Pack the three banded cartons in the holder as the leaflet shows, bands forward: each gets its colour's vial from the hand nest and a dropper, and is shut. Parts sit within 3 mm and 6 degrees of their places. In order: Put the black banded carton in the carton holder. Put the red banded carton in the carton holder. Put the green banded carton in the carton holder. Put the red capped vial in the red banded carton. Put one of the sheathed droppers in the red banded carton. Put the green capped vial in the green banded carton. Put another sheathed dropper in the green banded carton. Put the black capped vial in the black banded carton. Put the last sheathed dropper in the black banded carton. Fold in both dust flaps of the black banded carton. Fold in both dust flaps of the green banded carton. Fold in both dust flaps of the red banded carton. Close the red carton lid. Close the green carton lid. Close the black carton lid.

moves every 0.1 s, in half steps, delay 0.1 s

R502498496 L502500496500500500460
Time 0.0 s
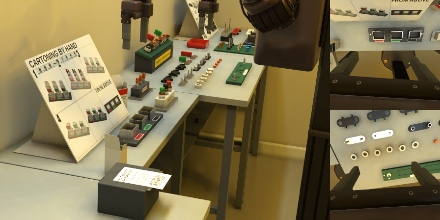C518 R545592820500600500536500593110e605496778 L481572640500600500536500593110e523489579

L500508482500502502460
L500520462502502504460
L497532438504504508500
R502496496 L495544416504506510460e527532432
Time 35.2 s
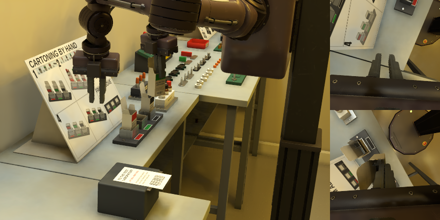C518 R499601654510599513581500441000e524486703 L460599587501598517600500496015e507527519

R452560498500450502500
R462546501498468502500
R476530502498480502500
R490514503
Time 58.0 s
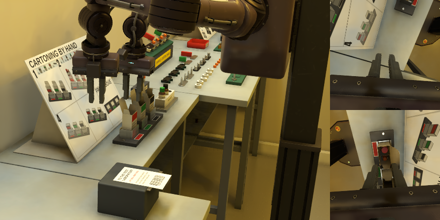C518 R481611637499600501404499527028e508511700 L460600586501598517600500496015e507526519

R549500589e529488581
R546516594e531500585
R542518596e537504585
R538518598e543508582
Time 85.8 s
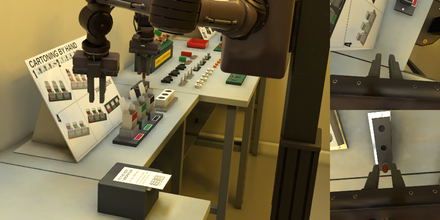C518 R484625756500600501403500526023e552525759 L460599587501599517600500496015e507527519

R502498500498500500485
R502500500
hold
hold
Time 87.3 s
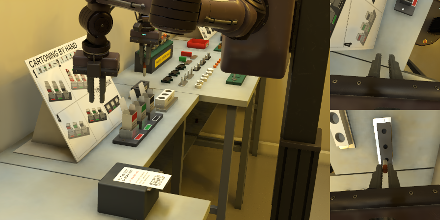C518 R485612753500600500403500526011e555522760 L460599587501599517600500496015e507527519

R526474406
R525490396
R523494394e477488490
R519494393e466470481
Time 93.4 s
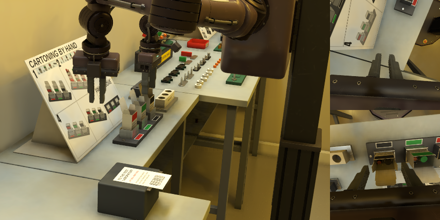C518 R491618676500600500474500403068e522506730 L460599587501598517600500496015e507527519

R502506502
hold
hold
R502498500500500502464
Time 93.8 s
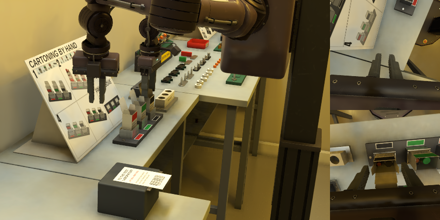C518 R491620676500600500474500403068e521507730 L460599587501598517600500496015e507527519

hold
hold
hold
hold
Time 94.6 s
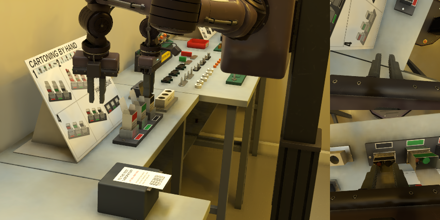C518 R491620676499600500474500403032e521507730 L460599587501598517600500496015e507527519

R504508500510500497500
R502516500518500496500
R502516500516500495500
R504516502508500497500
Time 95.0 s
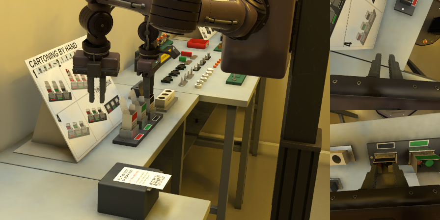C518 R491621676502600509474509404031e517507724 L460599587501598517600500496015e507527519

R503518506504500498500
R503520506
R503520506496500500500
R503520506490500501500
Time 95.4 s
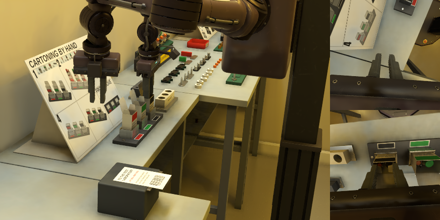C518 R491621675502599510474510404031e516507721 L461599587501598517600500496015e507526519

R505520506480500504500
R505518506473500508500
R504516502475500508500
R504516500484500505500
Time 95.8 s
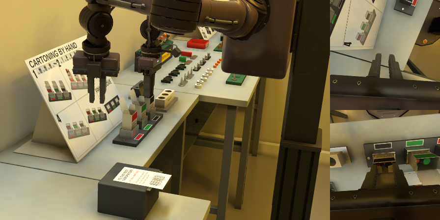C518 R491621676498600494474493404031e522509733 L461599587501598517600500496015e507527519

hold
R502520500496502500500
hold
hold
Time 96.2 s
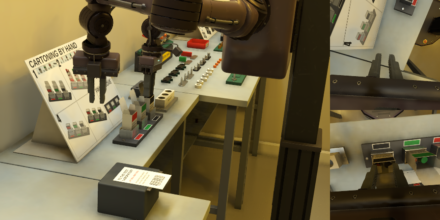C518 R491621676497599490474489404032e525510737 L460599586501598517600500496015e507527519

R504496502e508494505
R504472498496500500536
R507448485498500500500
R515442467502500500500
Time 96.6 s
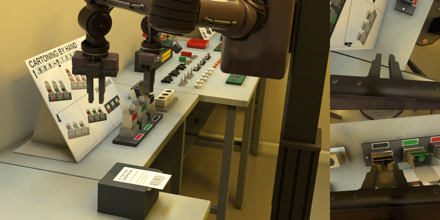C518 R491617675497599489474489404032e526508737 L460600587501598517600500496015e507527519

R511470441508500499500
R501504422512500497500
R480518426510500497500e438506408
R467516443508500497500
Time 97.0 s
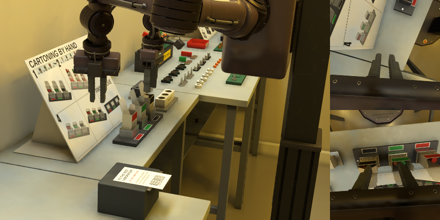C518 R492613662499600496474496404063e520505726 L461599587501598517600500496015e507527519

R471510465506500499500
R483506483
R495502494
hold
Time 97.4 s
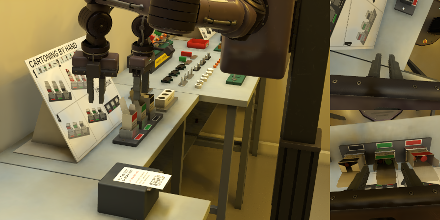C518 R486615654500600500474500403068e513506713 L460599587501598517600500496015e507527519

hold
hold
hold
hold
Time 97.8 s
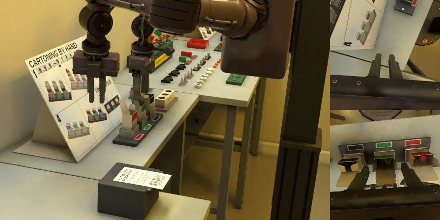C518 R486615654500600499474499403068e513506713 L460599587501598517600500496015e507527519

R502510502502500500500
R502520504
R502520502
R500514502
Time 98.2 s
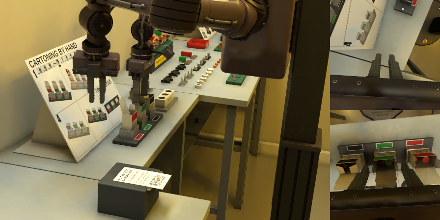C518 R486618654500600500474500403068e512508712 L460599587501598517600500496015e507527519

R502508502
hold
hold
R502498500500500500464
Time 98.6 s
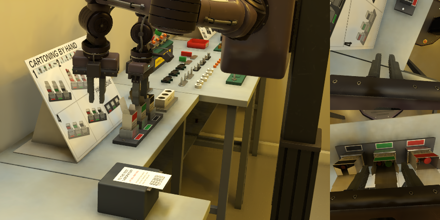C518 R485620654500600500474500403068e511509711 L460599587501598517600500496015e507527519

hold
hold
hold
hold
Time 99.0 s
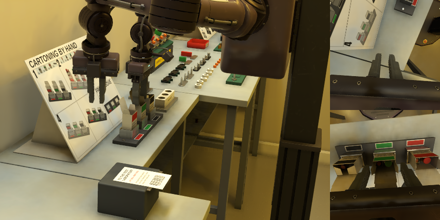C518 R485620654500600500474500403057e511509711 L460599587501598517600500496015e507527519

hold
hold
hold
R504500502
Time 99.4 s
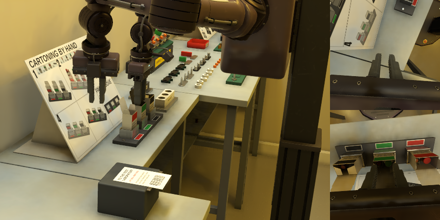C518 R485620654500600500474500403032e511509711 L460599587501598517600500496015e507527519

R504508502510500497500
R504516502520500496500
R502516498516500495500
R502516500508500497500
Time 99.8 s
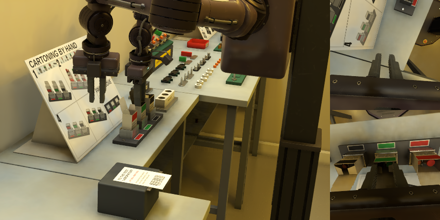C518 R485621654502600509474509404031e509509705 L460599587501598517600500496015e507527519

R503520506504500498500
hold
R503520506496500500500
R504520504490500501500
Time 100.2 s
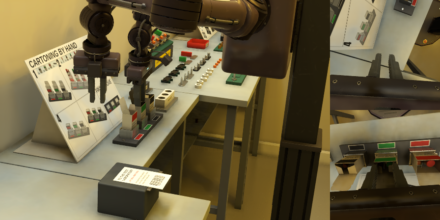C518 R485621654502599510474510404031e509510703 L461599587501598517600500496015e507526519

R503520506480500504500
R505518506473500508500e516512566
R504516500477500508500
R504516500484500505500
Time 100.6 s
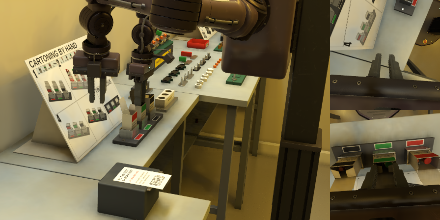C518 R485621655498600494474494404031e512510714 L461599587501598517600500496015e507527519

hold
hold
hold
hold
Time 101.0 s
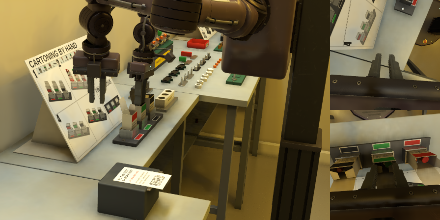C518 R485621654497599490474490404032e513510719 L460599586501598517600500496015e507527519

R502496500
R504472498496500500536
R507448485498500500500
R515442467502500500500
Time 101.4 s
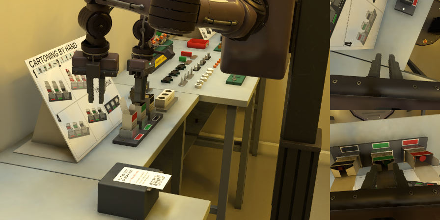C518 R485617654497599489474489404032e514509719 L460600587501598517600500496015e507527519

R511470439508500499500
R499504422512500497500
R480518428510500497500e468510401
R467516445508500499500e479512416
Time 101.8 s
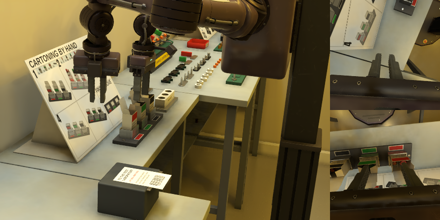C518 R486613640499600496474496403068e511507707 L461599586501598517600500496015e507527519

R471510467506500499500
R483504483
R493500493
hold
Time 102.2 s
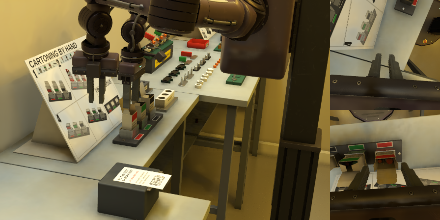C518 R480615633500600500474500403068e508509693 L460599587501598517600500496015e507527519

hold
hold
R502510500
R502522500502500500500
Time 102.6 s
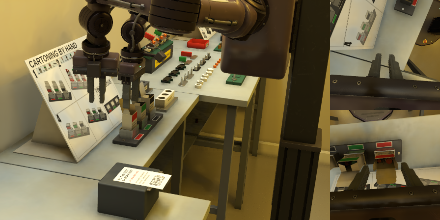C518 R480615632500600499474499403068e508509693 L460599587501598517600500496015e507527519

R502522502
R502514502
R504506502
hold
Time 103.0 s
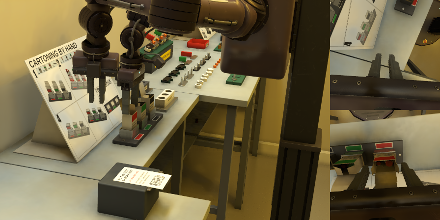C518 R479620632500600500474501403068e507512691 L460599587501598517600500496015e507527519

hold
R502498500500500500464
hold
hold
hold
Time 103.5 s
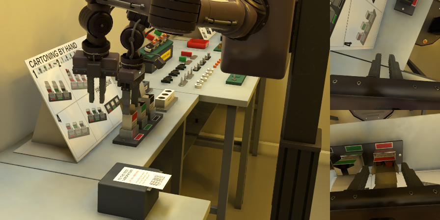C518 R479620632500600501474501403062e507512691 L460599587501598517600500496015e507527519

hold
hold
R502500502
R502508502510500499500
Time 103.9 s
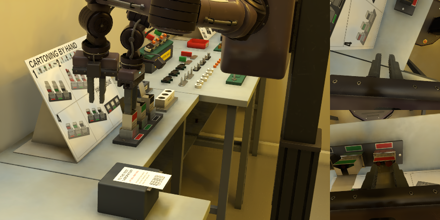C518 R479620632500600501474501403032e507512691 L460599587501598517600500496015e507527519

R504516502520500496500
R504516498516500495500e494526453
R504518502508500497500e492530479
Re493524489
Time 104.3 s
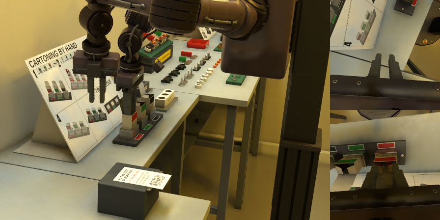C518 R479621632502599510474510404031e506514684 L461599586501598517600500496015e507527519

R504520504
R504520504498500500500
R506520505492500503500
R506520505479500506500
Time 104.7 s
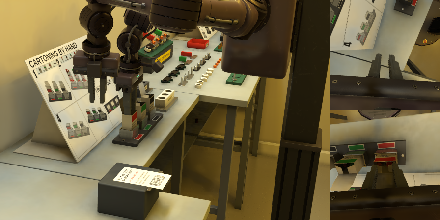C518 R479621632502600509474509404031e506515685 L461599587501598517600500496015e507526519

R504518504471500506500
R504516502476500504500
R504518500484500505500
hold
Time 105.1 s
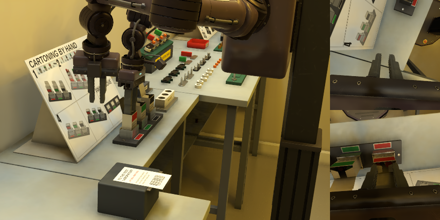C518 R479621633498600492474492404031e506516699 L461599587501598517600500496015e507526519

R504520500
hold
hold
R504494500
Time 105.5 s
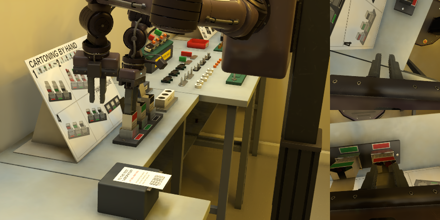C518 R479621633497599490474489404032e506516701 L461599587501598517600500496015e507526519

R504466500
R502430500494510501500
R504410500492522503494
R502434500490544505500e516478529
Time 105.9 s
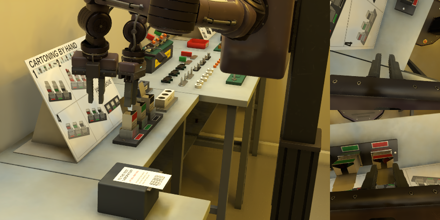C518 R479614632496599488471488405032e508513704 L460600586501598517600500496015e507527519

R496468500487566507500
R492490499487576511500
R490500499487576513500
R492506501489576515500
